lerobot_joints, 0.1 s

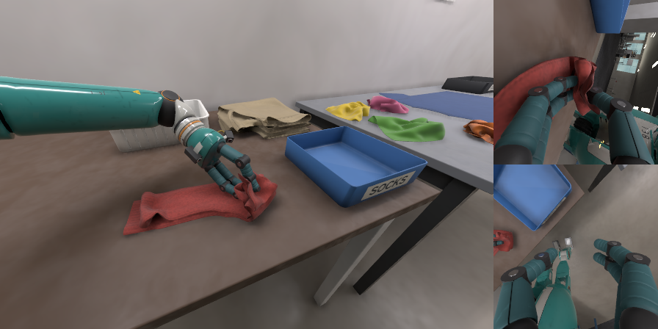R joints 114 86 -95 108 -68 86 -37, 415 -316 281, 0 1 -100, -20 -98 -1, 55, tips 0 -37 145, 12 35 147, -12 35 147. L joints 57 39 -58 68 -54 75 -95, 428 42 37, -39 -78 -50, -22 -45 87, 2, tips 0 16 147, 12 -4 146, -12 -3 146. Torso joints 484. Base. Head 8 35. Camera 195 12 257, 81 11 -57, 14 -99 0
{"right_j1.pos": 113.7, "right_j2.pos": 86.4, "right_j3.pos": -95.1, "right_j4.pos": 108.1, "right_j5.pos": -68.3, "right_j6.pos": 86.2, "right_j7.pos": -36.6, "right_grip.pos": 43, "right_thumb_x.pos": 0.0, "right_thumb_y.pos": -36.9, "right_thumb_z.pos": 145.5, "right_index_x.pos": 11.5, "right_index_y.pos": 35.1, "right_index_z.pos": 147.0, "right_middle_x.pos": -11.5, "right_middle_y.pos": 35.0, "right_middle_z.pos": 147.1, "left_j1.pos": 57.1, "left_j2.pos": 38.6, "left_j3.pos": -57.8, "left_j4.pos": 68.1, "left_j5.pos": -54.1, "left_j6.pos": 74.7, "left_j7.pos": -95.4, "left_grip.pos": 2, "left_thumb_x.pos": 0.0, "left_thumb_y.pos": 16.0, "left_thumb_z.pos": 146.9, "left_index_x.pos": 11.5, "left_index_y.pos": -3.6, "left_index_z.pos": 146.2, "left_middle_x.pos": -11.5, "left_middle_y.pos": -2.6, "left_middle_z.pos": 146.5, "t1.pos": 483.9, "forward.pos": 0.0, "left.pos": 0.0, "turn_left.pos": 0.0, "pan.pos": 8.0, "tilt.pos": 35.0}

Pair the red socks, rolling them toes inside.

{"right_j1.pos": 113.7, "right_j2.pos": 86.4, "right_j3.pos": -95.1, "right_j4.pos": 108.1, "right_j5.pos": -68.3, "right_j6.pos": 86.1, "right_j7.pos": -36.7, "right_grip.pos": 44, "right_thumb_x.pos": 0.0, "right_thumb_y.pos": -36.8, "right_thumb_z.pos": 145.5, "right_index_x.pos": 11.5, "right_index_y.pos": 35.2, "right_index_z.pos": 147.0, "right_middle_x.pos": -11.5, "right_middle_y.pos": 34.8, "right_middle_z.pos": 147.2, "left_j1.pos": 57.1, "left_j2.pos": 39.2, "left_j3.pos": -57.8, "left_j4.pos": 68.4, "left_j5.pos": -54.4, "left_j6.pos": 74.3, "left_j7.pos": -95.1, "left_grip.pos": 0, "left_thumb_x.pos": 0.0, "left_thumb_y.pos": -6.0, "left_thumb_z.pos": 135.9, "left_index_x.pos": 11.5, "left_index_y.pos": 7.4, "left_index_z.pos": 140.2, "left_middle_x.pos": -11.5, "left_middle_y.pos": 9.4, "left_middle_z.pos": 139.5, "t1.pos": 483.9, "forward.pos": 0.0, "left.pos": 0.0, "turn_left.pos": 0.0, "pan.pos": 7.9, "tilt.pos": 35.0}
